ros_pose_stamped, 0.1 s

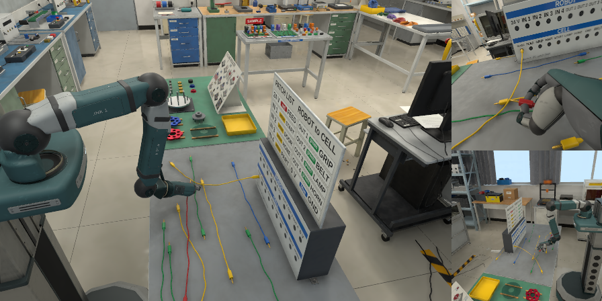R 482 184 56, 33 70 -63, 87 -48 -8, 2, tips 17 34 107, 18 57 109, 6 45 63. Base. Camera 354 -718 889, 24 78 -58, 96 -29 1
pose: {position: {x: 0.4822, y: 0.1836, z: 0.0556}, orientation: {x: -0.787, y: -0.446, z: -0.349, w: 0.247}}
gripper: {position: 0.0023}
thumb: {thumb_x: 0.0172, thumb_y: 0.0338, thumb_z: 0.1066}
index: {index_x: 0.0183, index_y: 0.0569, index_z: 0.1086}
middle: {middle_x: 0.0061, middle_y: 0.0454, middle_z: 0.0628}
base: {forward: 0.0000, left: 0.0000, turn_left: 0.000}

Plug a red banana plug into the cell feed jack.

pose: {position: {x: 0.4817, y: 0.1852, z: 0.0680}, orientation: {x: -0.790, y: -0.420, z: -0.358, w: 0.267}}
gripper: {position: 0.0000}
thumb: {thumb_x: 0.0176, thumb_y: 0.0398, thumb_z: 0.1036}
index: {index_x: 0.0194, index_y: 0.0509, index_z: 0.1054}
middle: {middle_x: 0.0061, middle_y: 0.0455, middle_z: 0.0628}
